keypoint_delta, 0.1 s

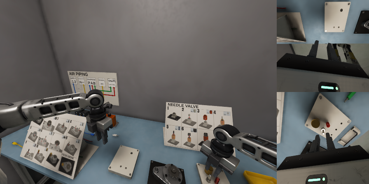R 333 474 278, 0 100 0, 51 0 -86, 21. L -169 351 335, 0 100 0, 87 0 -49, 30. Base. Camera 564, 0 33 94, 100 0 0

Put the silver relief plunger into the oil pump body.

R500511500500501499500501499 L500500500 B500500500
